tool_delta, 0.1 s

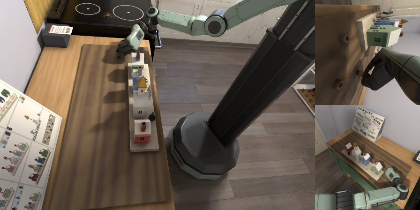R -115 639 852, -79 61 -3, 3 0 -100, 12, tips 19 32 148, 21 74 151, 8 52 85, -13 49 75. Base. Camera 695, 12 78 61, 99 -15 0

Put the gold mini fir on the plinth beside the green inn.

R500499500500500500488t500508498i501492498m500500496r500500498 B500500500
